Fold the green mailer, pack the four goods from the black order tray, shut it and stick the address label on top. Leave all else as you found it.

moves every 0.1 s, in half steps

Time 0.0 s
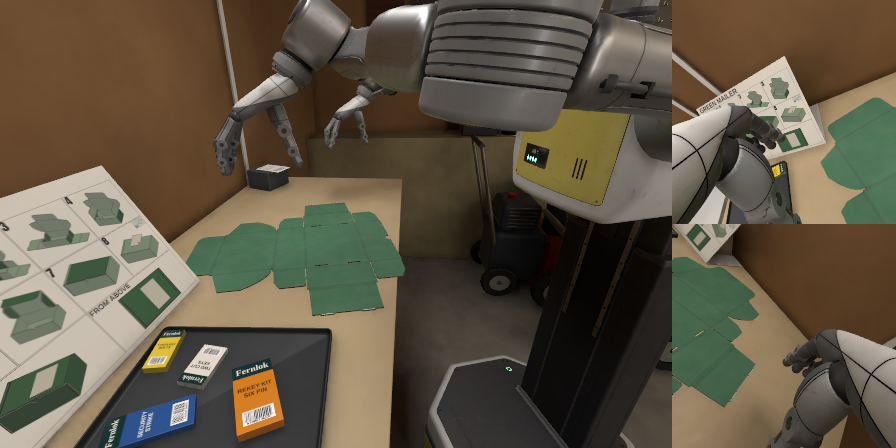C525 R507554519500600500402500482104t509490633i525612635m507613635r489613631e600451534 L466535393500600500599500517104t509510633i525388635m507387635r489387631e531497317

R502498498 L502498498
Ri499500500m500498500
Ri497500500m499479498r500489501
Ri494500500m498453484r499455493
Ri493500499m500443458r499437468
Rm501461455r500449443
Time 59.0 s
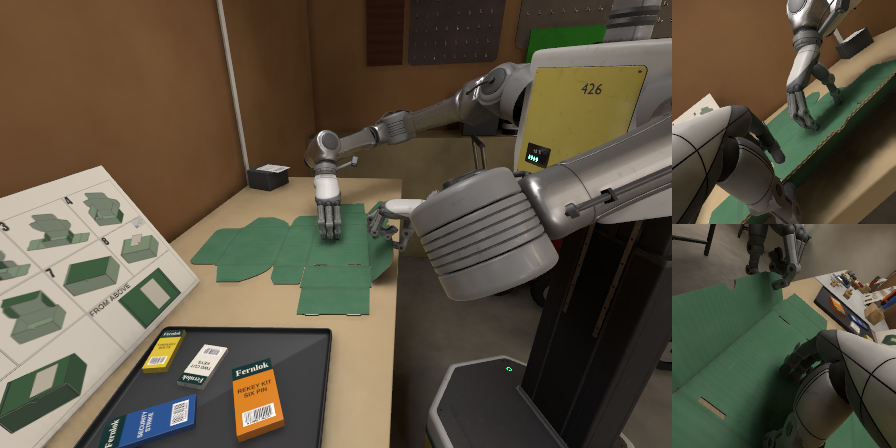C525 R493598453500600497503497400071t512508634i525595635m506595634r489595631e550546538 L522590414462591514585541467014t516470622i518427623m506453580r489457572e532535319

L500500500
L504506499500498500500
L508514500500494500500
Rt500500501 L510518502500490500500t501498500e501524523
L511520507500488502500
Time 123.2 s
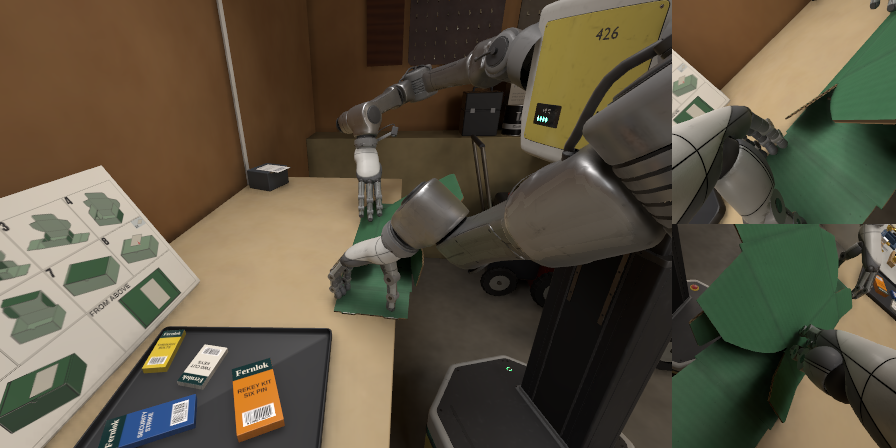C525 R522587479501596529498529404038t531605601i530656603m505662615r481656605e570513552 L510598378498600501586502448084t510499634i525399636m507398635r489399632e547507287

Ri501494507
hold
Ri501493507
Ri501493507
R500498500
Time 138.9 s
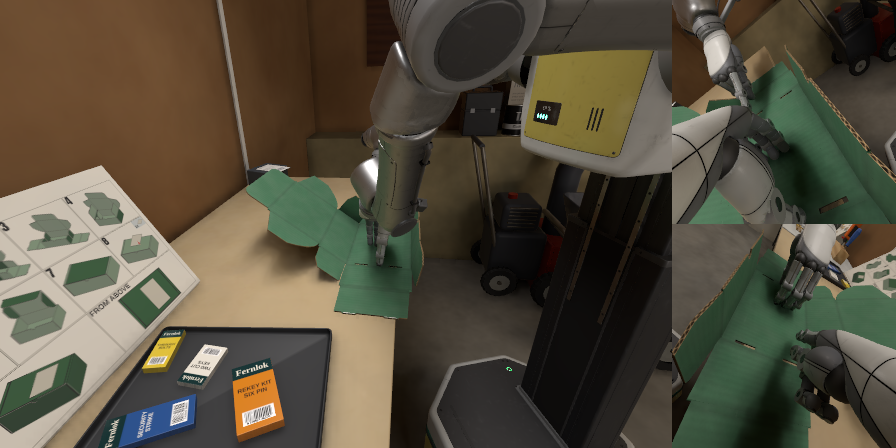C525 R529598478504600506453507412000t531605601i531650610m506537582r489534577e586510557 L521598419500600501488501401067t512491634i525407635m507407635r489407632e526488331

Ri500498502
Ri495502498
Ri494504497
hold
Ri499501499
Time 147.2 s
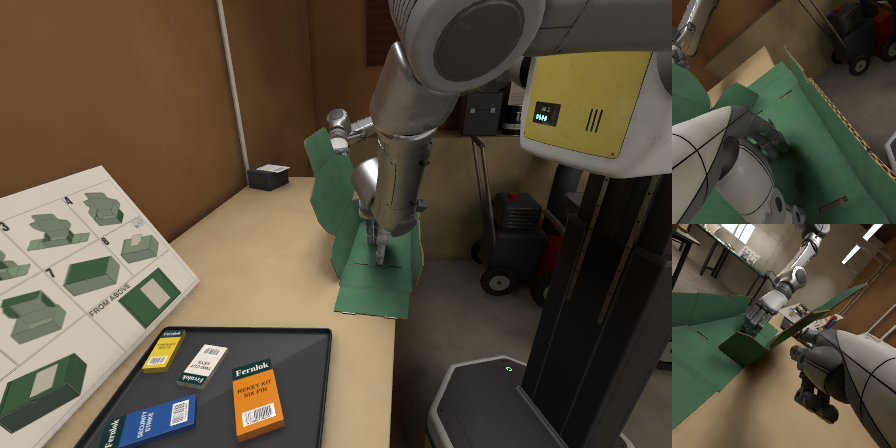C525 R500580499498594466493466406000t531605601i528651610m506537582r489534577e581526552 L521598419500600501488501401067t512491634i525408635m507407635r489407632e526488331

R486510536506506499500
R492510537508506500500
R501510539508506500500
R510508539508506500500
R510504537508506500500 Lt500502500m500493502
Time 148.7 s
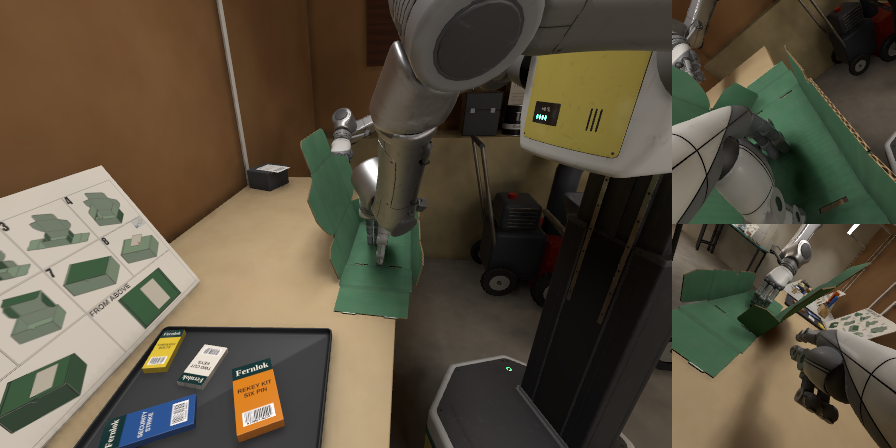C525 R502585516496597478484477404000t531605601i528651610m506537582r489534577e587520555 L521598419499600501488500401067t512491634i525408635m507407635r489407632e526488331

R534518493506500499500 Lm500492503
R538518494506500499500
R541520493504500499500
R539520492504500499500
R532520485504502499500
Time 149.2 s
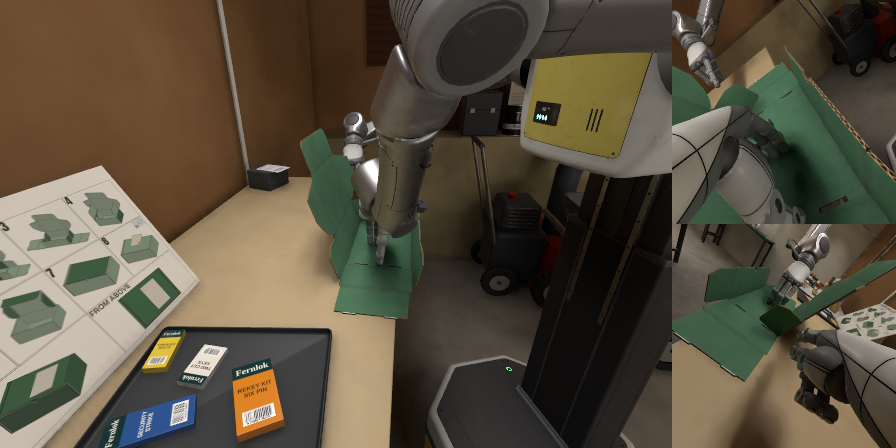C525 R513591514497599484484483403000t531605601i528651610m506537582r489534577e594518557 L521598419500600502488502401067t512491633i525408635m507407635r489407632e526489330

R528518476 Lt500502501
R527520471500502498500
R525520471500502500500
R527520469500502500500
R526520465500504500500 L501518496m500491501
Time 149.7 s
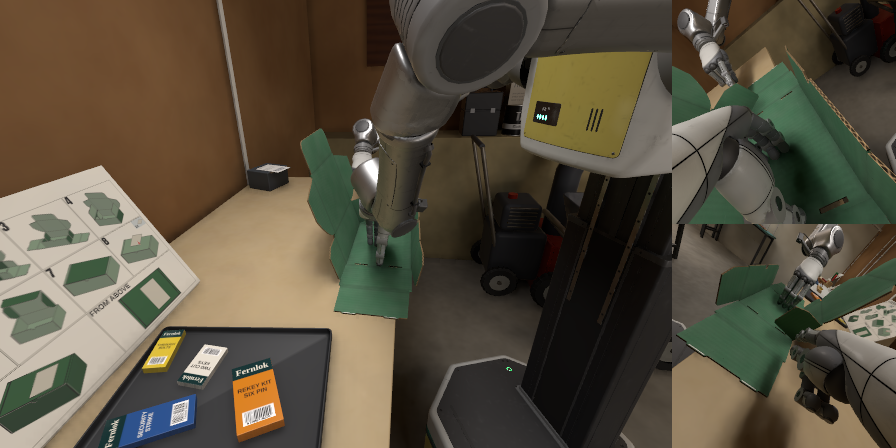C525 R520597507497599485482485403000t531605601i528651610m506537582r489534577e599518557 L521598419500600501488501401067t512491634i525408635m507408636r489407632e526489331

R523518460e517520498
R519512459498504500500
R515508460498508500500
R515504460500508500500
R519500459500510502500
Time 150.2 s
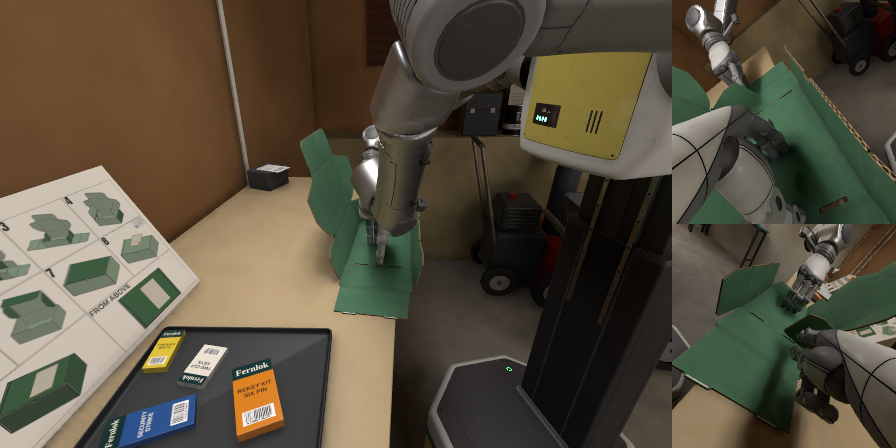C525 R525601497497599485476485404000t531605601i528651610m506537582r489534577e602521557 L521598419500600501488501401067t512491634i525408635m507407635r489407632e526488331

R522498458500514502500
R520496457500516500500
R514496456500514500500
R506498454498514500500
R499498457498516500500i501500500
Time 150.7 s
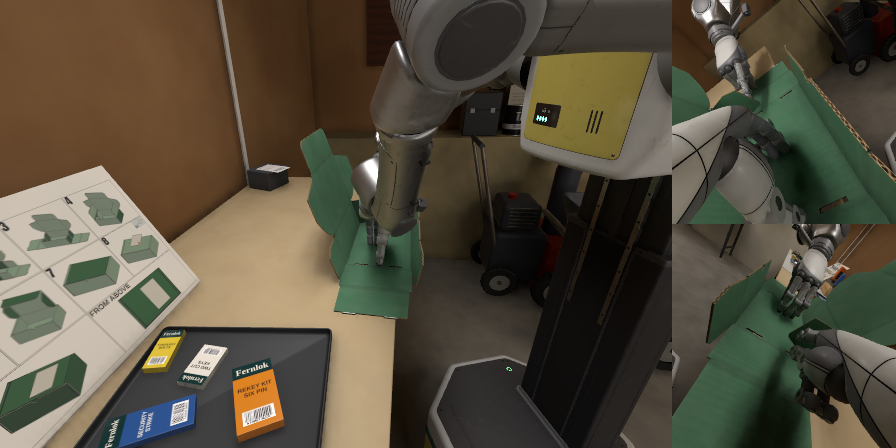C525 R529600486495599486465485408000t531605601i528650610m506537582r489534577e603518558 L521598419499600501488501401067t512491634i525408635m507407635r489407632e526488331

R494500464500514502500i501501499 Lt500502499
R492502470500512502500
R492502474500510500500
R492502480500508500500i500501498
hold
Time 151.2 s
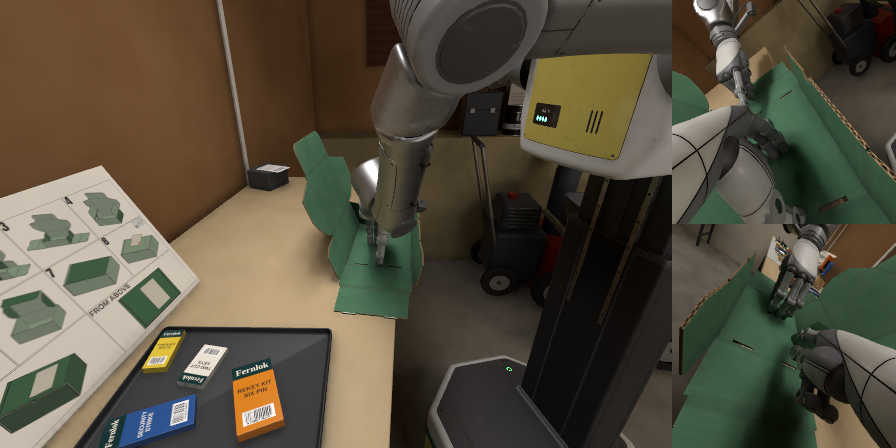C525 R528601478493599487454485413000t531605601i529651610m506537582r489534577e597517558 L521598419500600501488501401067t512491633i525408635m507407635r489407632e526489331

Ri499501499 Lt500502501i500499501
Ri498501500 Lm499492503
Ri498498503
hold
Ri499497503
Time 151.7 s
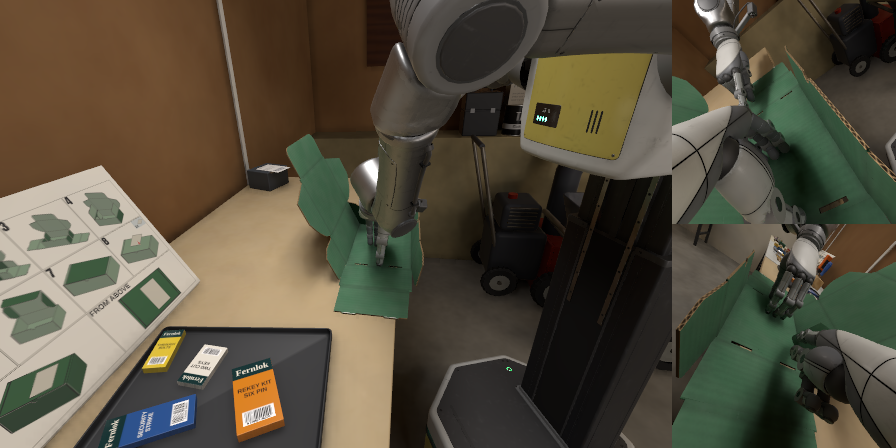C525 R527601477493599486453485413000t531605601i527650611m506537582r489534577e597517557 L521598419500600501488501401067t512491634i525408636m506407636r489407632e526489331

R503498507i500498502
R507496522i502500500
R514496540500498500500i503503496
R519494553500496500500i502505494 Li500499499
R523494561500494500500i501504494 Lm500491501
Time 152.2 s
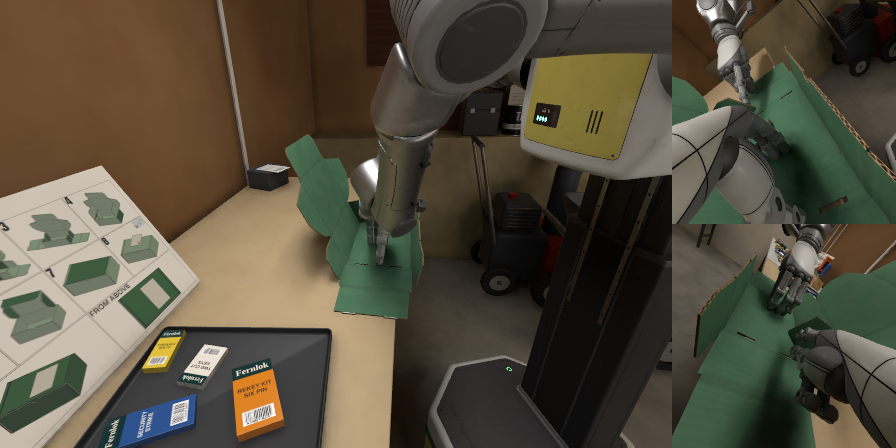C525 R530600485493599486454484412000t531605601i530651609m506537582r489534577e605516558 L521598419500600501488501401068t512491634i525407636m506407636r489407632e526489331

R527494563500494500500i499501498e556498498
R535496561502494500500i498499502
R550498550i498498504 Li500501500
R561500540502496498500i499498503
R567502531500494498500
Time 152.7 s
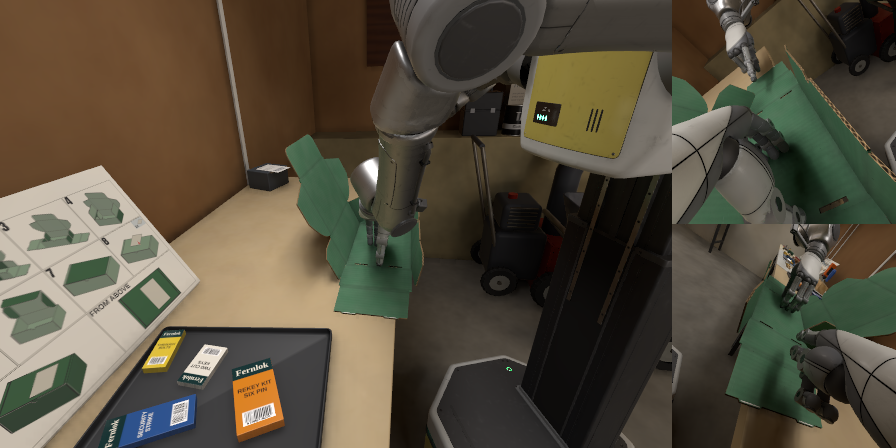C525 R541599500493599486459484410000t531605601i528651609m506537582r489534577e622513558 L521598419500600501488501401068t512491634i525407635m506407635r489407632e526488331

R570504524i500501499
R575504513i501504496e571490485 Lm500492502
R576506501
R576508492502504500500i500501499
R566508482
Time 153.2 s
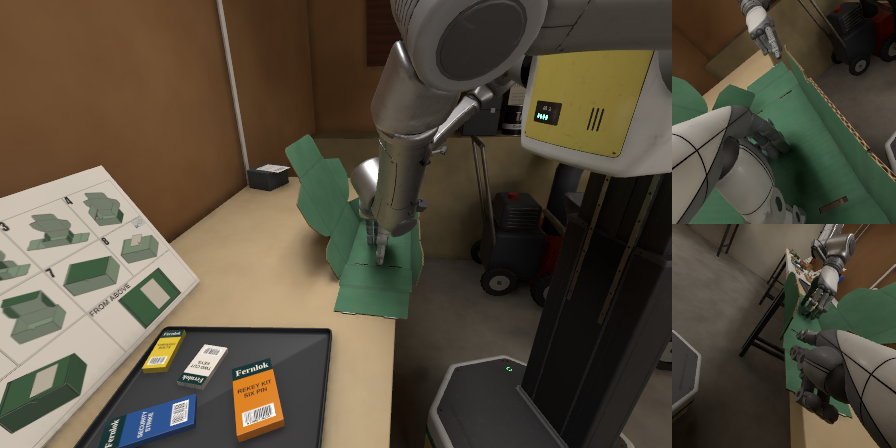C525 R561601503493599486459484410000t531605601i529653608m506537582r489534577e641510554 L521598419499600501488501401067t512491634i525407635m506407635r489407632e526488331

R553508473500502498500
R536508469
R523508470
R515504481
R506500491
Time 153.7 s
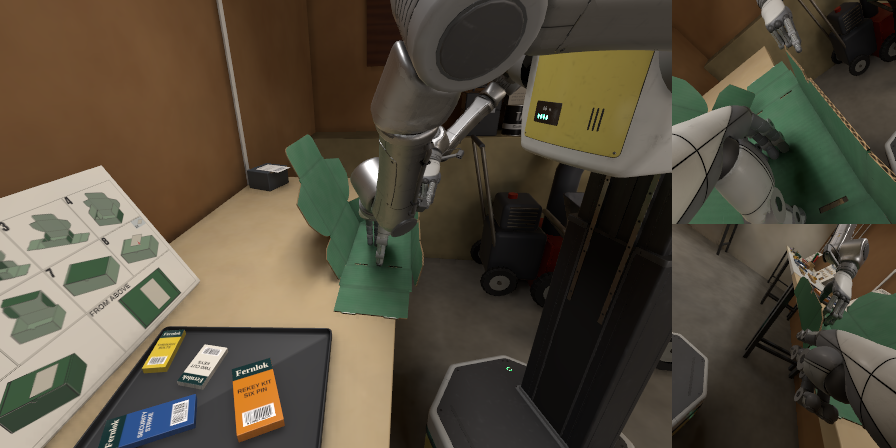C525 R570603497494599487458485410000t531605601i528652608m506537582r489534577e647509552 L521598419499600501488501401067t512491634i525407635m507407635r489407632e526488331

hold
R500500498
hold
R499500496 Lm500492503
R494500490
R489502483
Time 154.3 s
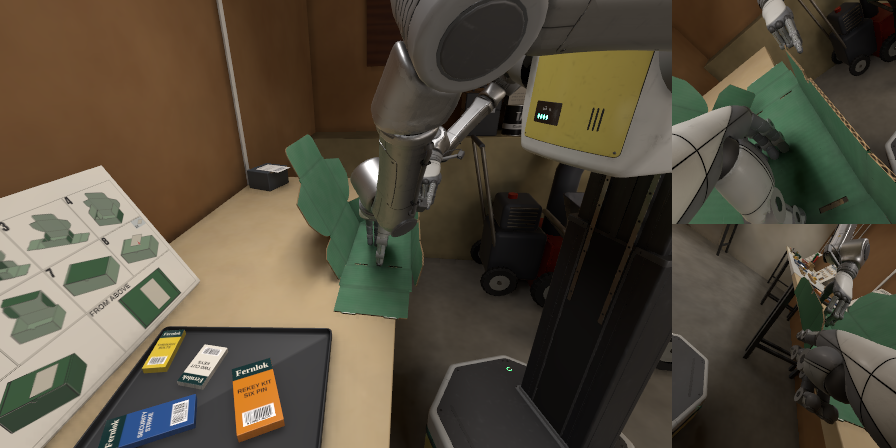C525 R570603496494599486458485410000t531605601i528652608m506537582r489534577e646509552 L521598419499600501488501401068t512491634i525407635m507407635r489407632e526489331

R484504478
R481504483
R478500497
R474496508
R469494511500498500500
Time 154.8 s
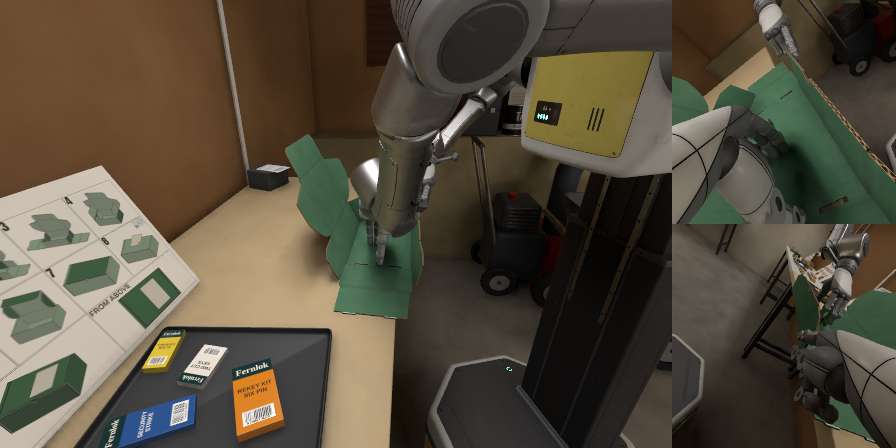C525 R564603494494599486458485410000t531605601i528652608m506537582r489534577e639511554 L521598419499600501488501401068t512491634i525407635m507407636r489407632e526489331

R467494509500494502500 Lm500492502
R468496507500490500500i500501499
R464496504500490500500i500503496
R461494500500490500500i499505494
R464494496500490500500
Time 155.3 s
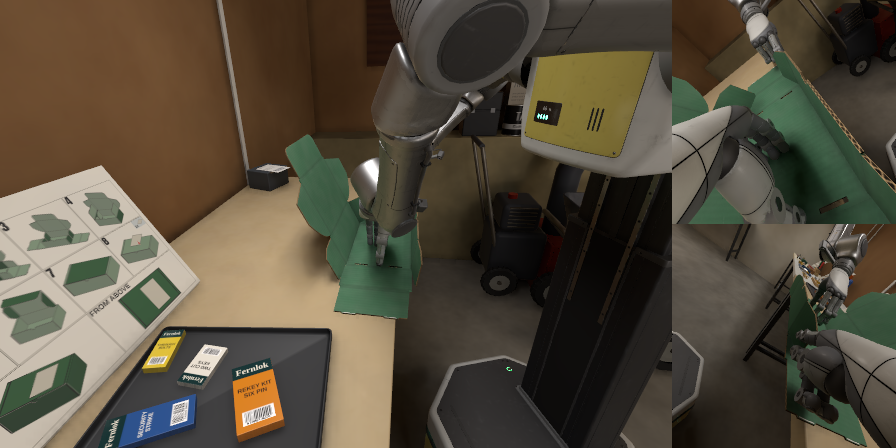C525 R555602495495599486466485407000t531605601i530653607m506537582r489534577e629513556 L521598419499600501488501401068t512491634i525407635m507407636r489407632e526489331

R464496496500492500500i497505494e464516504
R466496495500492500500i496504494
R465496490500490500500i495502497 Lm499491501
R464496486500490500500
R467496482500492500500i499502497
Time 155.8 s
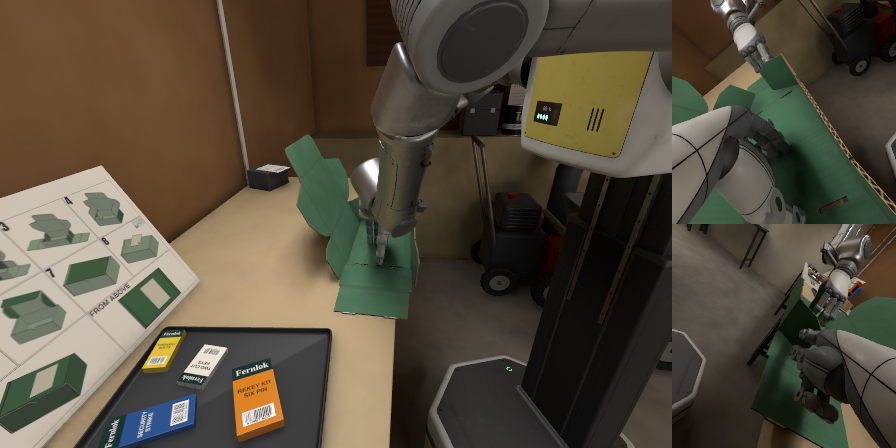C525 R546602493496599485474485405000t531605601i527656604m506537582r489534577e617516558 L521598419499600501488501401068t512491634i525407635m506407635r489407632e526489331

R472496479500492500500i501503496
R474496478500490500500i504503495
R477496474500490500500i506503495 Lt500501500m500492502
R479496473500490500500i506503496
R482498469500488500500
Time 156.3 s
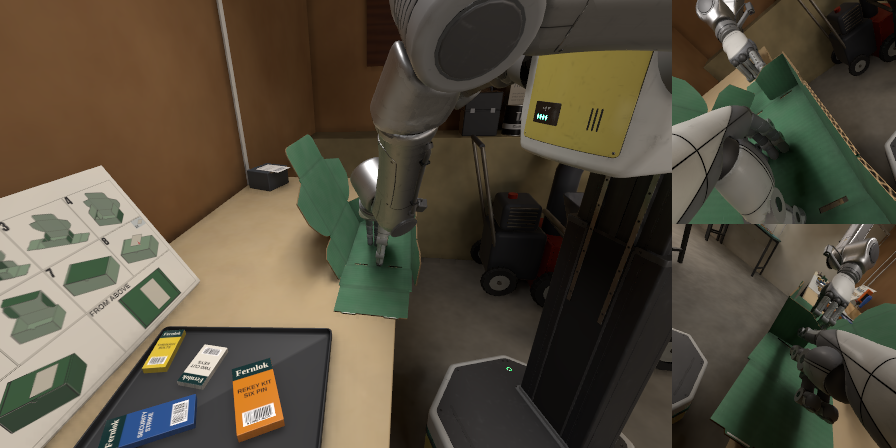C525 R539601488497599485484485403000t531605601i531656603m506537582r489534577e606519557 L521598419499600501488501401068t512491634i525407635m506407635r489407632e526488331

R485498468500488500500i500503496
R489498467500488500500i494500500
R493498466498488500500i490497504
R495498466500490500500i489492509
R498500471500490500500i492488512
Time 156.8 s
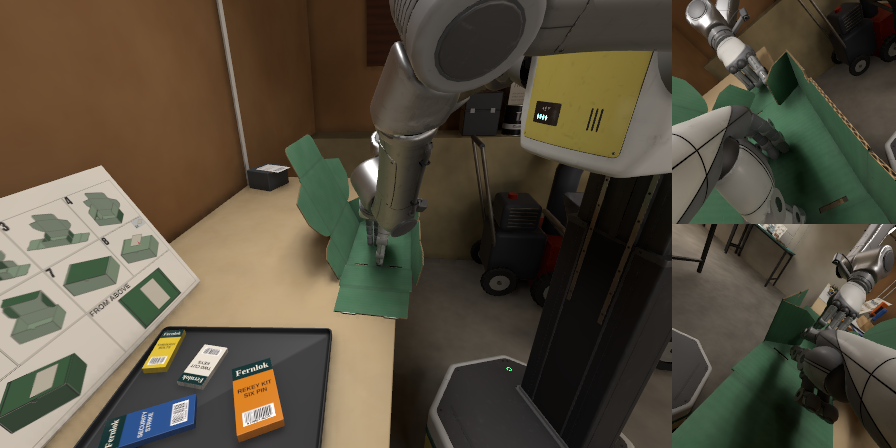C525 R535601478499599485496485401000t531605601i524654606m506537582r489534577e598524556 L521598419499600501488501401068t512491634i525407635m506407635r489407632e526488331

R501500476500490500500i499488512
R502500480500494500500i508489510
R503500486500496500500i511496503
Ri512505495
Ri512507492
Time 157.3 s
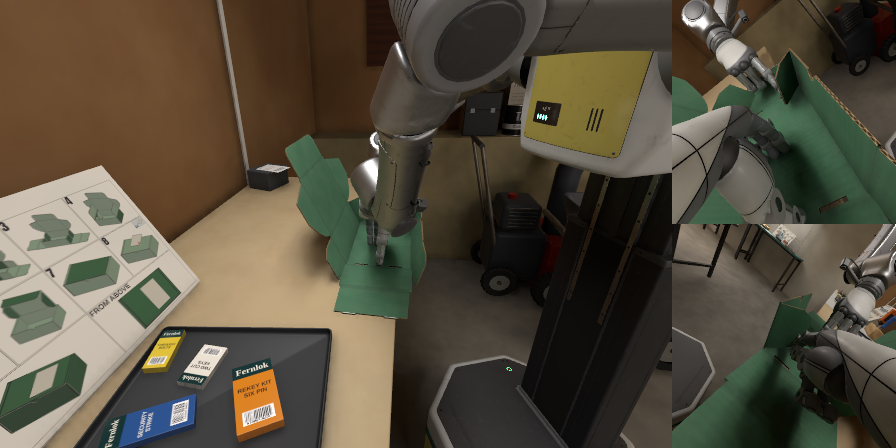C525 R536601474500599485501485401000t531605601i530642617m506537582r489534577e594526555 L521598419499600501488501401068t512491634i525407635m506407635r489407632e526488331

Ri508511489
Ri500512488
Ri490510489
Ri489506493
Ri488500500 Lm500493503
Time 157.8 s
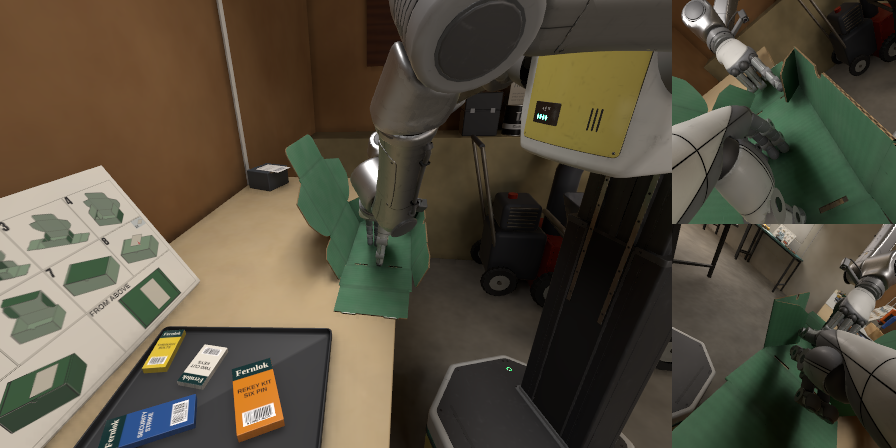C525 R536601474500599484501484401000t531605601i528656603m506537582r489534577e594526555 L521598419499600501488501401068t512491634i525408635m506407635r489407632e526488331

Ri490501498
Ri496500500
Ri506498502
Ri512496505
R501500496i511493508
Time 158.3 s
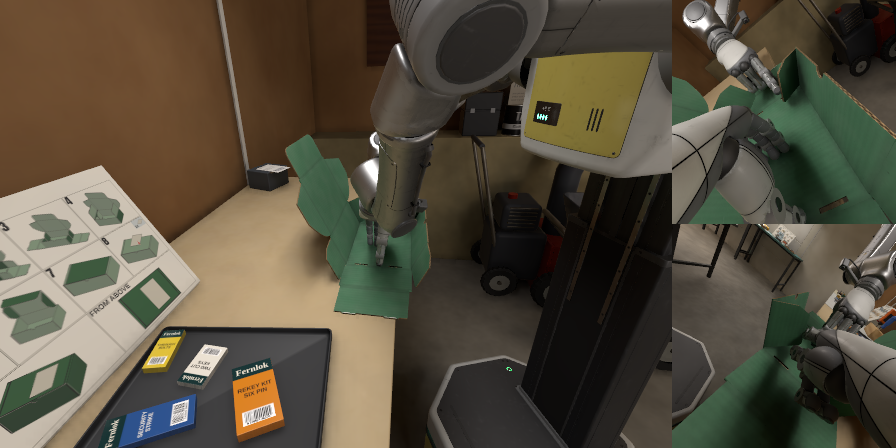C525 R536601474500599484501484401000t531605601i524657602m506537582r489534577e594526555 L521598419499600501488501401068t512491634i525408635m507407636r489407632e526489331

R503500495i510487513
R507500495i510487513
R507502495i510487512
R504500491i503492506
R505498489i496500500 Lm500492501
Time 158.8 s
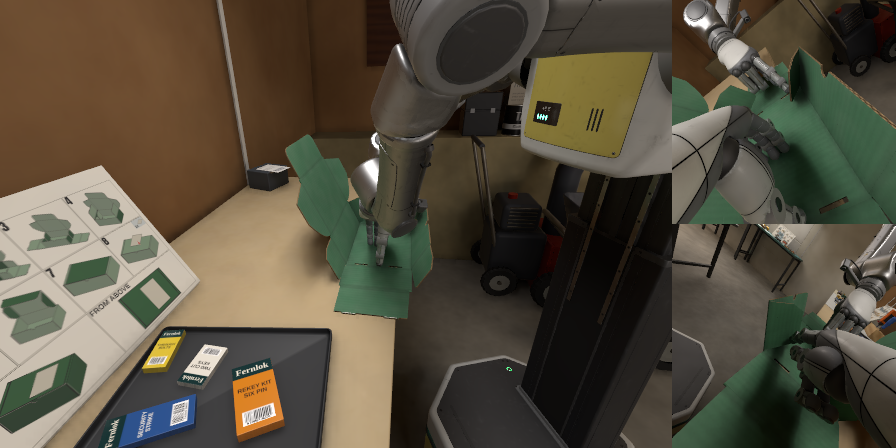C525 R536601472500599484501484401000t531605601i536642617m506537582r489534577e594526554 L521598419499600502488501401068t512491634i525408635m507408636r489407632e526489331

Ri489508494
R503498495i490512489
Ri489512487
Ri493505494
Ri500505494
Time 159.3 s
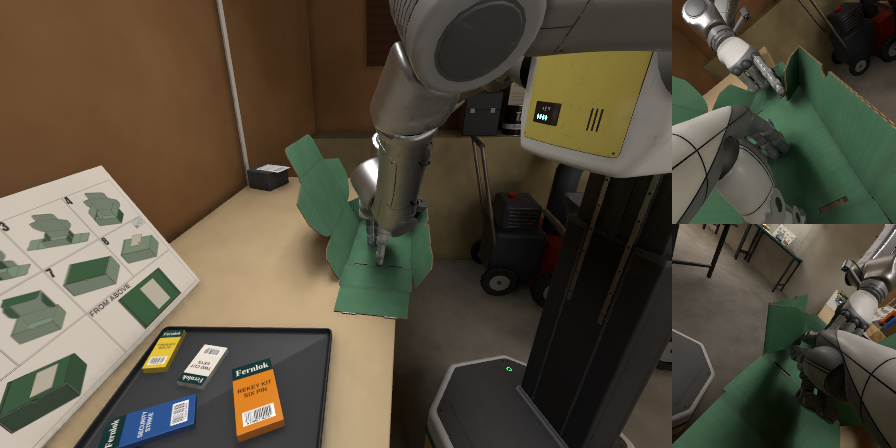C525 R537601471500599484501484401000t531605601i520655605m506537582r489534577e594526554 L521598419499600501488501401068t512491634i525407635m507407635r489407632e526488331

Ri510504495
R500500500i512502497
R502500511500502500500i512501498
R505498524500504500500i512500499 Lm499493502
R510498537500506500500
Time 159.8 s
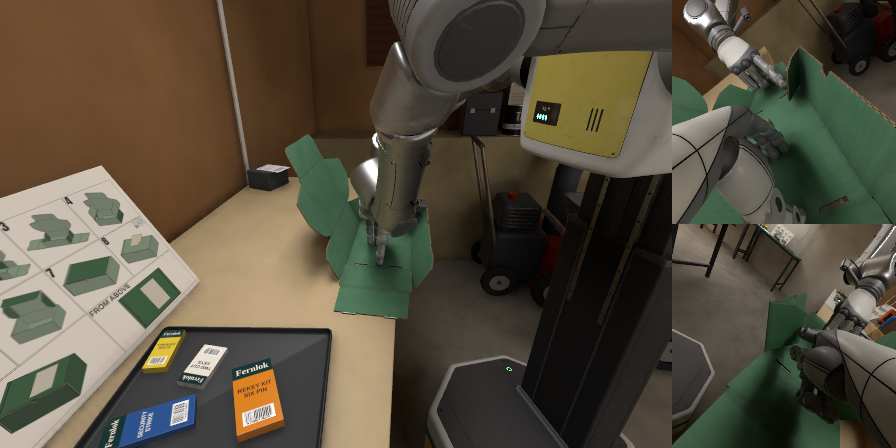C525 R537601474500599484499484401000t531605601i535656604m506537582r489534577e596525555 L521598419500600501488501401068t512491634i525408635m507407635r489407632e526488331

R512498546500510500500i502501499
R518498549502512500500i491499502e547478510
R526498549502514500500i487496506
R532494548500516500500i487492509
R537492547500518500500i495494506 Lt500500501m500493503
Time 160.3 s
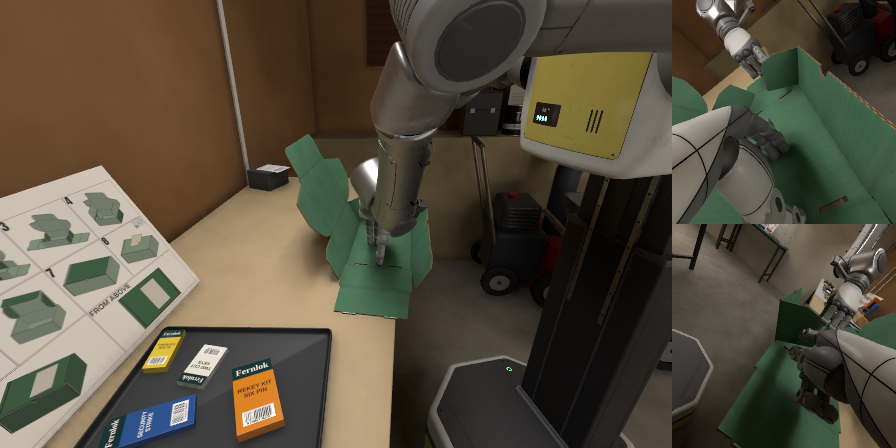C525 R543600487498599484488484402000t531605601i525652608m506537582r489534577e609517558 L521598419500600501488501401068t512491634i525408635m506407635r489407632e526488331

R542494530502518500500i502498502
R547496509502518500500
R553498493502518500500i503501499 Lm500493502
R558500486500518500500 L501518496
R562500481500518500500i501500500
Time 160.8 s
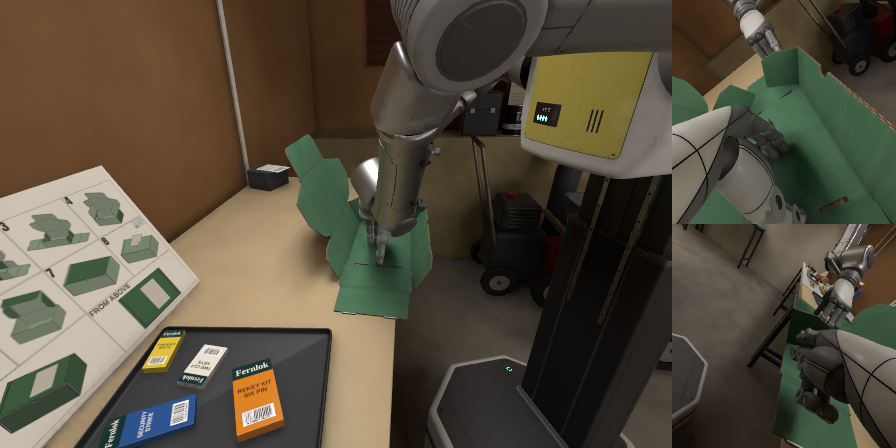C525 R556599490495599485471484406000t531605601i528650610m506537582r489534577e626510558 L521598419500600501488501401067t512491635i525408635m506407636r489407632e526488331

R561498477500516500500 Lt500500499
R554496469500514500500
R546498461500514500500
R528498457500510500500
R509496459e476500505
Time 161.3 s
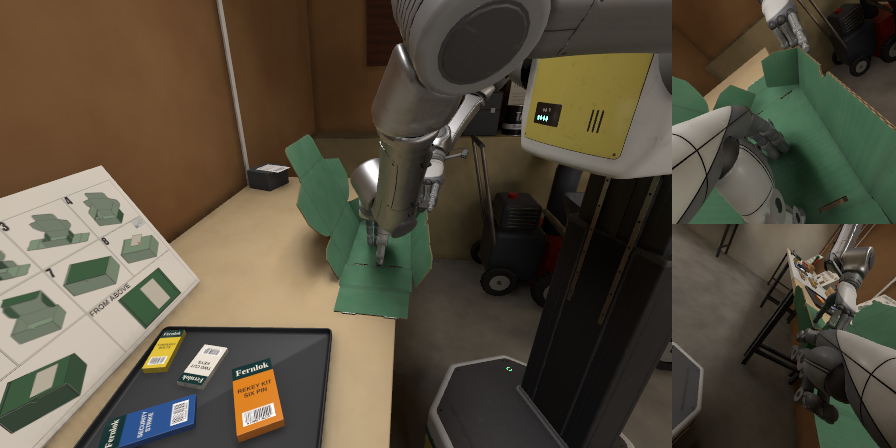C525 R569599481493599486458485410000t531605601i528650610m506537582r489534577e634505556 L521598419499600502488501401068t512491634i525408635m506407635r489407632e526489331

R495496466
R494498474
R495498485
R497498493
hold
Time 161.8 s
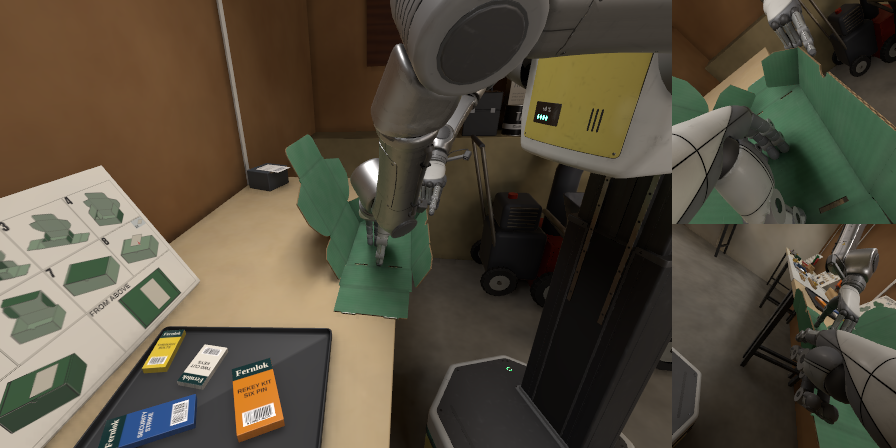C525 R568598476493599486458485411000t531605601i528650610m506537582r489534577e627505558 L521598419500600502488502401068t512491633i525408635m507407635r489407632e526489331

Lt500499501
hold
R496500499 Lm500493501
R490500500
R485498501
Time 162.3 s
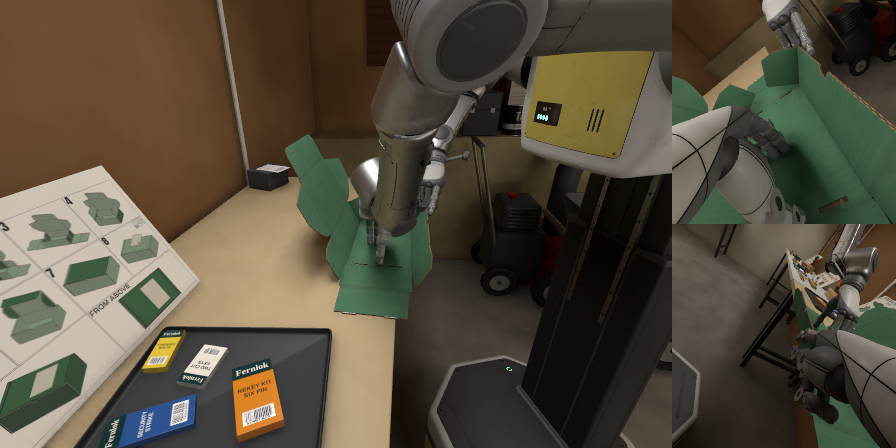C525 R567598476493599486458484410000t531605601i528650610m506537582r489534577e626505558 L521598419499600501488501401068t512491634i525408635m507407635r489407632e526488331

R481496502
R477496503 Lm500494502
R474498505
R476498505
R479496503
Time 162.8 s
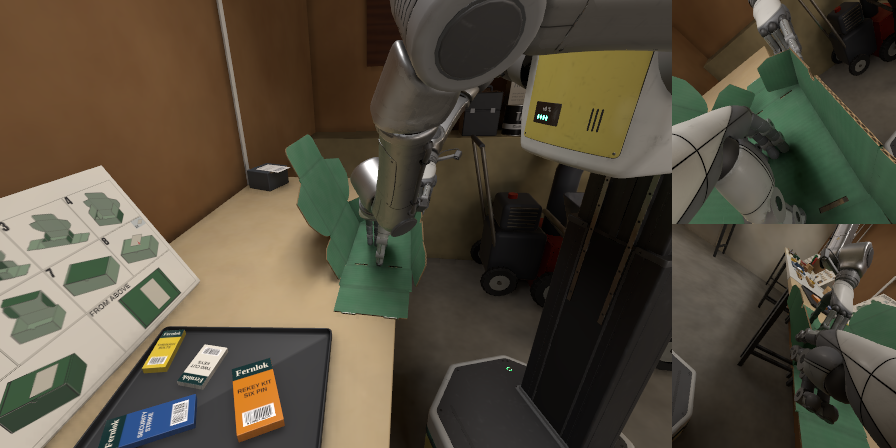C525 R560598477494599486458485410000t531605601i529650610m506537582r489534577e622506559 L521598419499600500488500401068t512491634i525408635m507407635r489407632e526488332

R483498502i499500499
R487498501i499501499
R494498501
Ri498501499
Lt500500499
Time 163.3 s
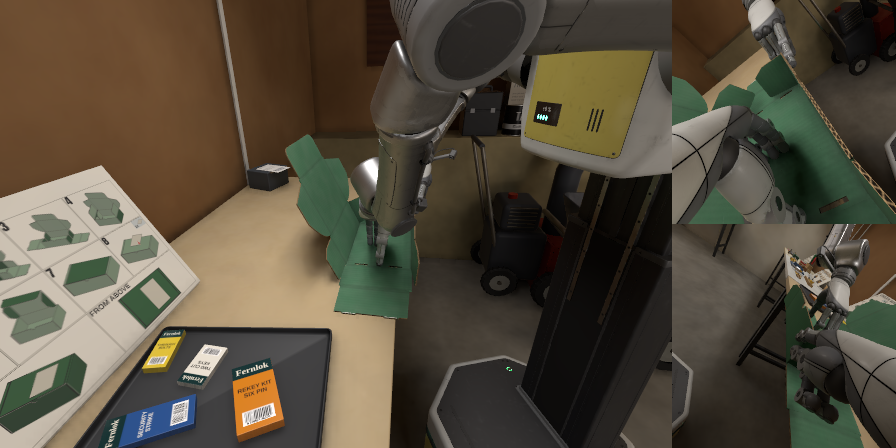C525 R558598478493599486458484410000t531605601i529650610m506537582r489534577e620506559 L521598419499600500488500401068t512491634i525408635m507407635r489407632e526488332

R500500498i497501499
Ri498501500
R510502500498504500500 Lt500499500
R528506504496506501500i500499501 Li500500501
R545512508495510505500i501499501 Lt500499501m500495503
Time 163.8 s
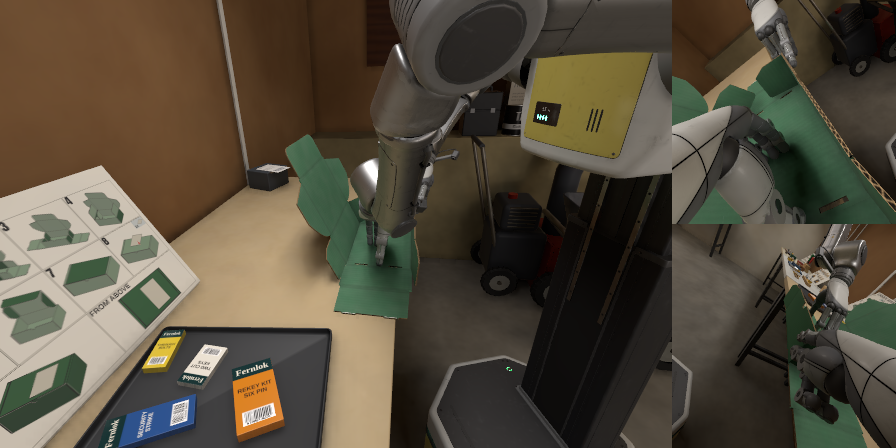C525 R560598478493599485456483412000t531605601i527651610m506537582r489534577e625508558 L521598419500600501488501401068t512491633i525408635m507407635r489407632e526489331

R557516513493514505500
R554526524490516506500
R542538542488520510500i501500500
R537546553485524511500
R535548555485524511500 Li500499499
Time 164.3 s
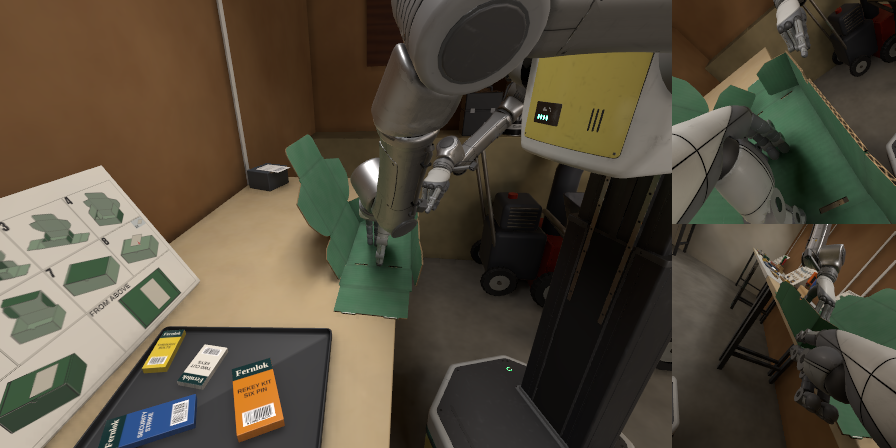C525 R571605485484596477446472421000t531605601i528650610m506537582r489534577e663522539 L521598419499600502488501401068t512491634i525408636m507407636r489407632e526489331

R529548556485524511500 Lm499494501
R518550557487524511500 Lt500498500
R508550555492522510500
R504546548494518509500
R500538539494516507500
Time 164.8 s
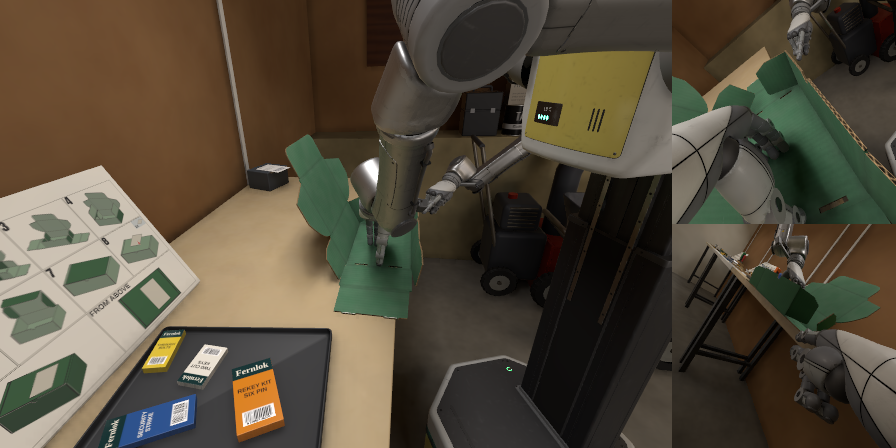C525 R576619502467589470434455440000t531605601i529650610m506537582r489534577e675538519 L521598419499600501488501401068t512491634i525407635m506407635r489407632e526488332

R498528528497512505500e499536469 Lm500495502
R498516516499506504500
hold
R500500502
hold
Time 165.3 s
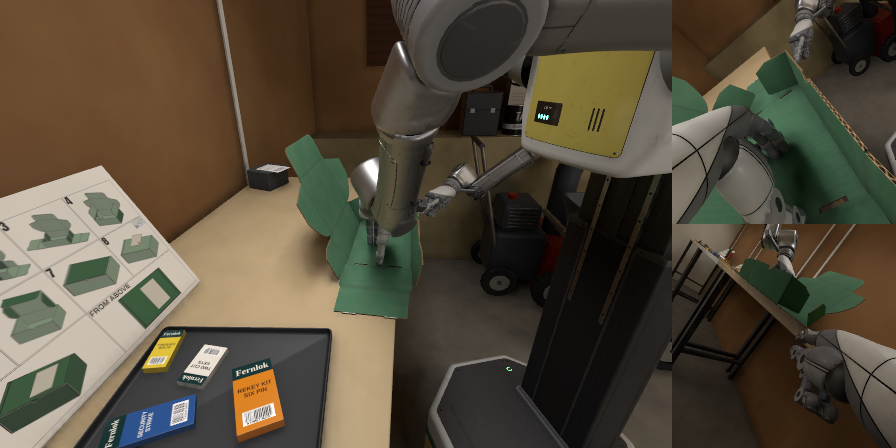C525 R576623506462587470432451445000t531605601i529650610m506537582r489534577e675543515 L521598419499600501488501401068t512491634i525407635m506407635r489407632e526488332

hold
R495500497 Lt500498501
R489500495
R480498496
R475498494
